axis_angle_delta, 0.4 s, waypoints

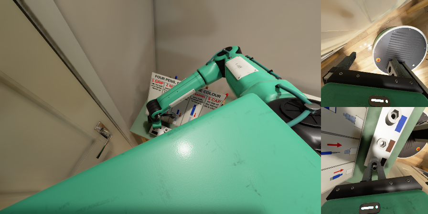R 396 -142 865, -1 -1 -100, -95 32 0, 15. L 130 289 646, 0 0 -100, 0 -100 0, 110. Base. Head -26 60. Camera 111 -30 1624, 45 -22 -87, -43 -90 0

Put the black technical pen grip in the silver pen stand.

right position: 0.4 -0.1 -0.3; rotation: 0.37 -0.23 0.90 0.9; gripper: 0.0
left position: 0.0 0.0 0.0; rotation: 0.17 0.97 0.16 0.2
base: 0.0 0.0 0.0
